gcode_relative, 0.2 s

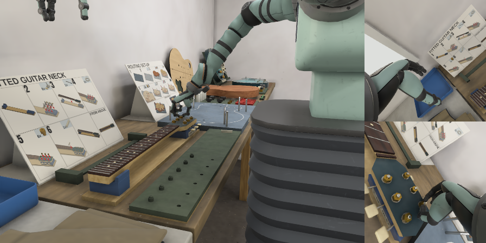R 488 -366 49, 0 0 -100, 94 35 0, 3, tips 13 27 91, 15 48 92, 6 37 56. L 501 254 389, 0 0 -100, -100 0 0, 70, tips 12 2 105, 18 -80 105, 3 -81 105. Base. Camera 77 774 329, 32 -92 -24, -94 -33 0

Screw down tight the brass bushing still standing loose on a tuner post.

T1 G91 G1 X-0.1 Y-0.4 Z-0.7 A0.0 B0.0 C-6.4 S0.0
T1 M100 (thumb) 0.8 2.0 -1.5
T1 M100 (index) 0.6 -1.1 -0.9
T1 M100 (middle) 0.0 0.0 -1.0
